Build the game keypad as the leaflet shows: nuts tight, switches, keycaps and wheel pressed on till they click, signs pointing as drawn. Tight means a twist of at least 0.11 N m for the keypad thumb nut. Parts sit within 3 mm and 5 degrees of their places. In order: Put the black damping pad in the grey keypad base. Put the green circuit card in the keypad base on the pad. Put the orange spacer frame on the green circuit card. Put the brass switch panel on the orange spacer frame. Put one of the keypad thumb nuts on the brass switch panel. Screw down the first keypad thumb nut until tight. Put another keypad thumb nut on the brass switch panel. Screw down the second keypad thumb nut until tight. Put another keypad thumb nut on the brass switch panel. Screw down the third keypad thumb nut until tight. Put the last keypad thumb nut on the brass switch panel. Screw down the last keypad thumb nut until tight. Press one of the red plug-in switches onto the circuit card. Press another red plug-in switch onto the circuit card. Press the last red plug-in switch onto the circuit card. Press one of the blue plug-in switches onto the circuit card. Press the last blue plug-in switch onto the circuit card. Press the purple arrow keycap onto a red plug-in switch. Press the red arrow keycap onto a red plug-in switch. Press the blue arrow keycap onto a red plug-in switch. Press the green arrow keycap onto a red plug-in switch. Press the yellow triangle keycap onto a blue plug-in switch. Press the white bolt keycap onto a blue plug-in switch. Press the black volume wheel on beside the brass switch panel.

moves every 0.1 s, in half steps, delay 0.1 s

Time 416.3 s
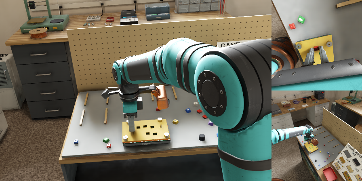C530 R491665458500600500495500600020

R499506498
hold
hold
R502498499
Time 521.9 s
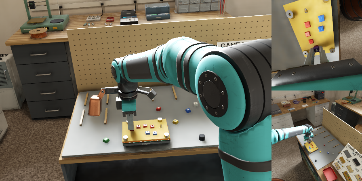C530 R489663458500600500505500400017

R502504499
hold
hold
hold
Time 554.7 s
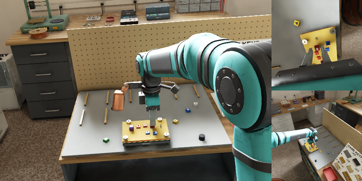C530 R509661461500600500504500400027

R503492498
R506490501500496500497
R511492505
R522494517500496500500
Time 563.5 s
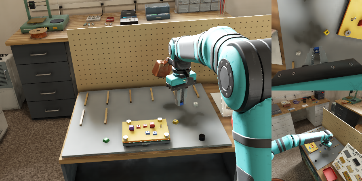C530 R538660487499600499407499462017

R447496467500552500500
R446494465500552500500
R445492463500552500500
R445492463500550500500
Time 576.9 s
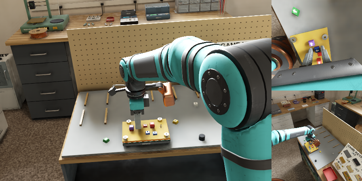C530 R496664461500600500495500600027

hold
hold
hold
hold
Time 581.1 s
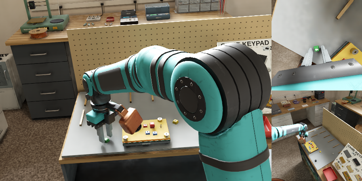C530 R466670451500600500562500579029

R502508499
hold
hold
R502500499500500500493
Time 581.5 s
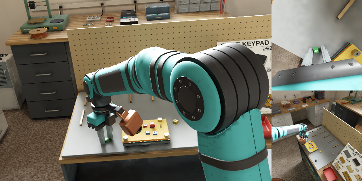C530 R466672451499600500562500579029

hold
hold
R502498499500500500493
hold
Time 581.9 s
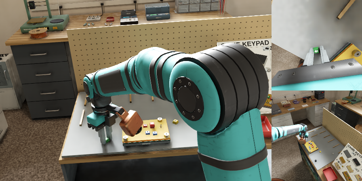C530 R466672451500600500562500579017

R502496499500500500493
hold
hold
R500498497500500500504
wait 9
R502492499500494500500
R502488499500486500500
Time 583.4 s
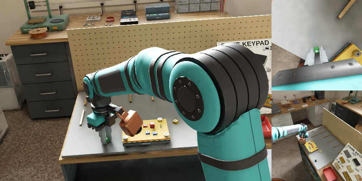C530 R466672451500600500562500579017

R502482499501474502500
R502478499501462502500
R502474499501454502500
R502470499502452499500
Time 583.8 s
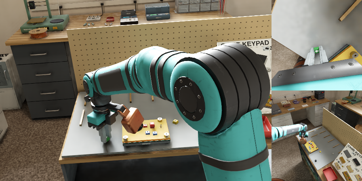C530 R467670450499600500550500586017

R502468499502450499500
R500468500502450499500
R502470499500448500500
R502472499500448500500
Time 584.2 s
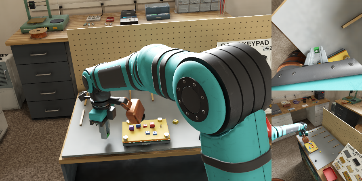C530 R467666451500600500526500597017

R503474498500448500500
R502474496500448500500
R500476497500448500500
R500478497500448500500
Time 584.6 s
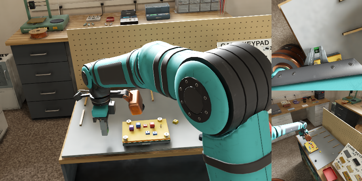C530 R467662451500600500502500600017

R500482500501448502500
R500486500501450502500
R502488499501450502500
R502492499502448499500
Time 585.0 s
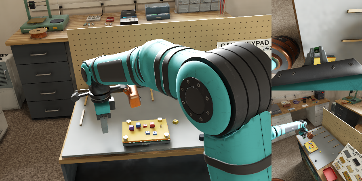C530 R467660451499600500471500596017

R504494499502448499500
R506496501500448500500
R510496500500448500500
R514496502500448500500
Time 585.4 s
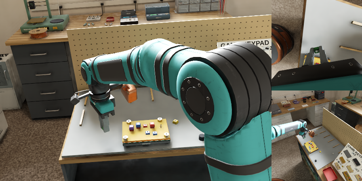C530 R467659451500600500448500586017

R517496503500448500500
R518496504500448500500
R521498505501450502500
R522498507501448502500
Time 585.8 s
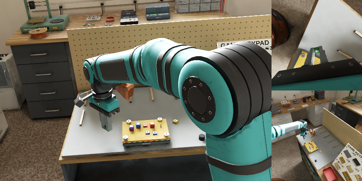C530 R469659452500600500424500566017

R523498505501448502500
R525498507500448500500
R527498508502448499500
R530496508502450499500
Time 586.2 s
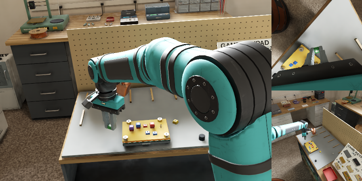C530 R473659453499600500409499542017

R533496509502448499500
R533494509500448500500
R535496507500448500500
R536496509500448500500
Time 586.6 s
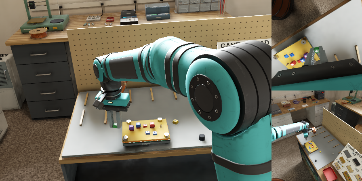C530 R477659454500600500402500519017

R537496508500450500500
R537496511500448500500
R537498511500448500500
R537498511500448500500
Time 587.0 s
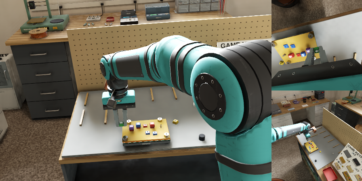C530 R483659456500600500401500488017

R537498511500448500500
R537496511500450500500
R535496512500448500500
R535496512500448500500
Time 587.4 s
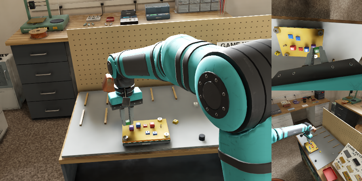C530 R488659458500600500408500461017

R534498510500448500500
R533498509500448500500
R530498508500448500500
R529498509502448499500
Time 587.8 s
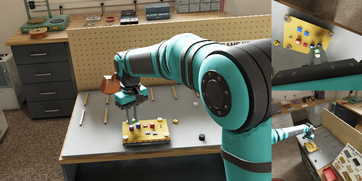C530 R492659460500600500420499440017

R527498508500450500500
R526500506500450500500
R522498504500448500500
R520498503500448500500
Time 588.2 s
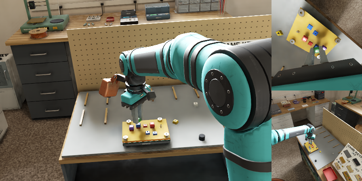C530 R497659461500600500442500419017

R518498504500448500500
R518500504500448500500
R517502503500448500500
R515504504500448500500
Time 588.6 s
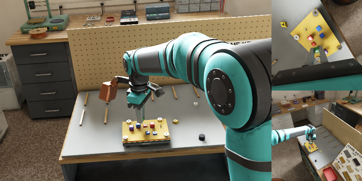C530 R500659462500600500467500406017

R514506502501450502500
R511508502501452502500
R510506500500460500500
R508506501500468500500
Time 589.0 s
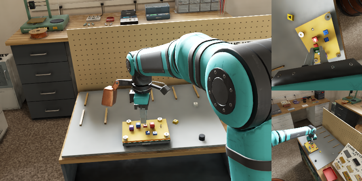C530 R502660462499600500490500400017

R507506500
R504510499500490500500
R502510499
R499508498
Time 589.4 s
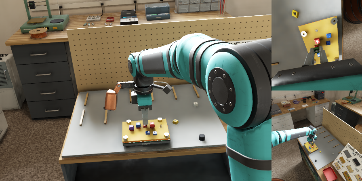C530 R503662463499600500504500400017

R499506498
hold
hold
hold
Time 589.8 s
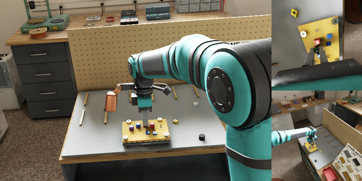C530 R502663463500600500504500400017

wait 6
R500498497500498500490
hold
R500500497
R500502497
R502504499
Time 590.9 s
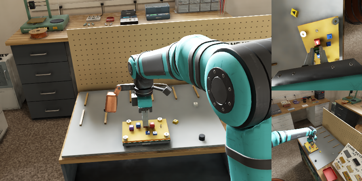C530 R502663462500600500505500400017

R502506499
hold
R500504500
R502504499
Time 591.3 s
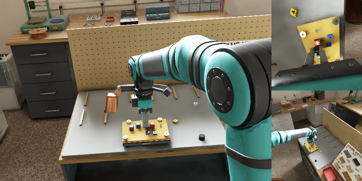C530 R502664463499600500505500400017

hold
R502508499
R499510498
hold
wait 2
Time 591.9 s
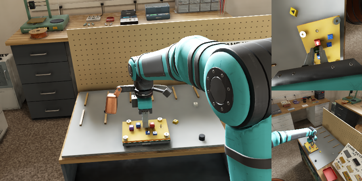C530 R502665463500600500505500400017

hold
R502508499
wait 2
R502506499
hold
R502504499
R502504499502500499514
R502502499502500499510
R500500497
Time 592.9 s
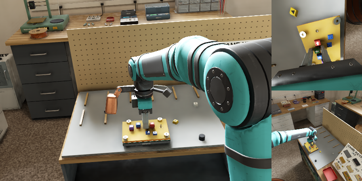C530 R503666463500600500505500400027

hold
hold
R500494497
R502488499
R502482499
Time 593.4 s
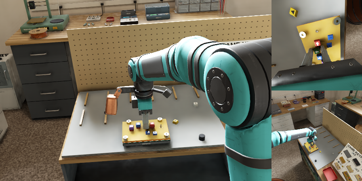C530 R503665463500600500505500400027

R500476497
R500474497
R500474497
R499480498
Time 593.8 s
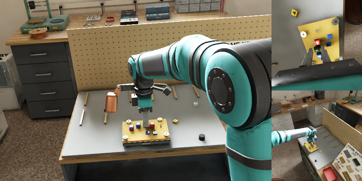C530 R503662462500600500505500400027

R499486498
hold
hold
hold
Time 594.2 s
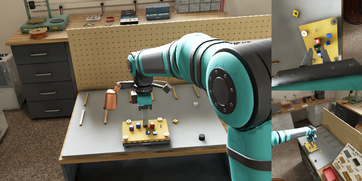C530 R503660462500600500505500400027

hold
R500494497500506500505
R503492498500512500500
R512492504500520500497
R527494510500528500500
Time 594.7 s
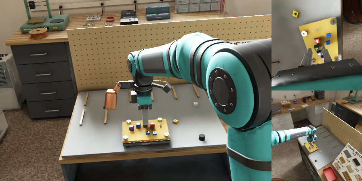C530 R503660462500600500502500400032

R548498520500534500500
R570502526500536500500
R587504534500538500500
R597506537500538500500
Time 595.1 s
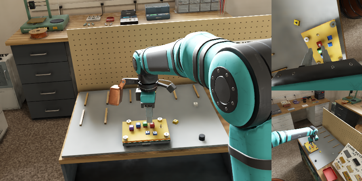C530 R510660465500600500485500401029

R597504537500538500500
R590504534500538500500
R574504528500538500500
R557508521502538499500
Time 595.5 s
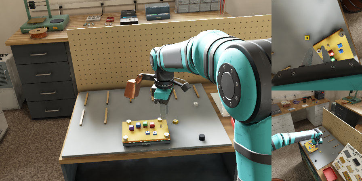C530 R524661471499600499465499406029

R542520514502538499500
R527530508502536499500
R520536503500530500500
R513534501500524500500
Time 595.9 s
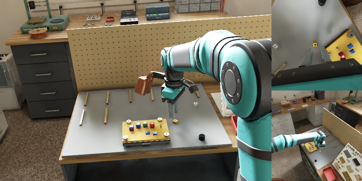C530 R531664474499600500447500415029

R507522500
hold
hold
hold
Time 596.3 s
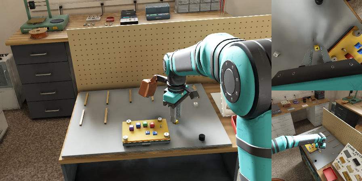C530 R532668474499600500440499420029

hold
hold
hold
R498498497
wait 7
R499500498
R497502500500502500500
R497506500
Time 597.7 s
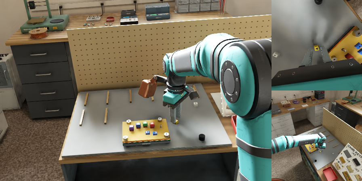C530 R532669474499600500440499420029

R497510500
R500512500
R500512500
R500510500
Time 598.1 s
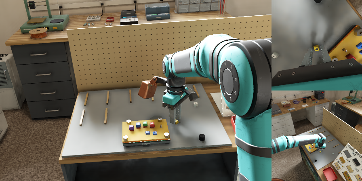C530 R532670474499600500440499420029

R500506497
hold
hold
R499498498
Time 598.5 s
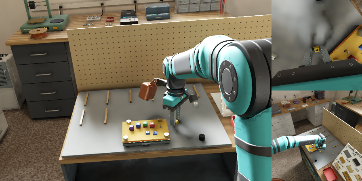C530 R532672475499600500440499420029

R499498498502500499493
hold
hold
R499496498500500500493
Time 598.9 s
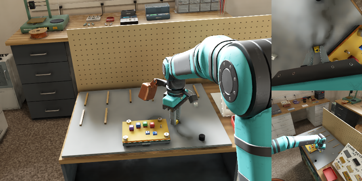C530 R532672475500600500440500420022

hold
R499498498500500500493
hold
hold
R500496497500500500504
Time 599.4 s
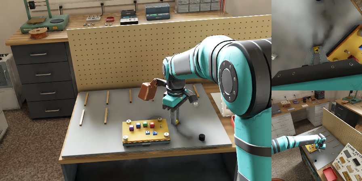C530 R532672475500600500440500420017

hold
hold
hold
R499498498
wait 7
R499486498500496500500
R499472498500492500500
R499452498500484500500
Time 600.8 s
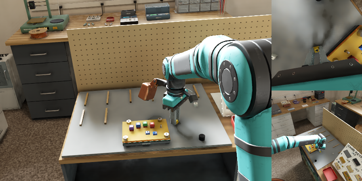C530 R532671475500600500441500420017

R499438498500478500500
R500432500500474500500
R500436497500472500500
R495454493500472500500
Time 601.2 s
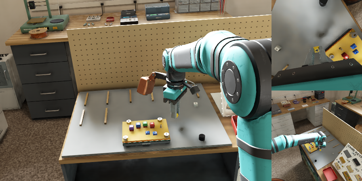C530 R532663475500600500449500414017

R488470486500472500500
R473484475500470500500
R457492464500470500500
R443494450500470500500
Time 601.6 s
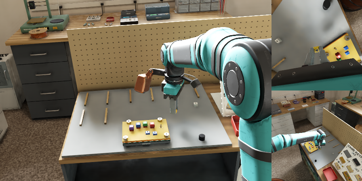C530 R529658472500600500465500406017

R430494439500470500500
R420496432500470500500
R417496431500470500500
R419500435500470500500
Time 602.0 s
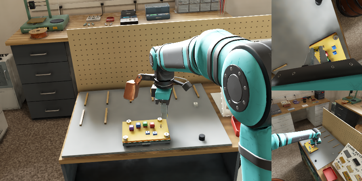C530 R518658463500600500481500402017

R427502439501470502500
R441504448500472503500
R451508459500472503500
R464510469498476501500
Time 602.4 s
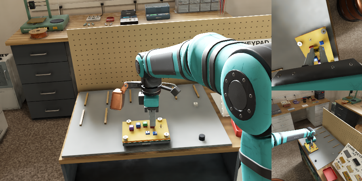C530 R508659455500600500494500400017

R473512480500482500500
R486512488
R493512493500494500500
R498510497
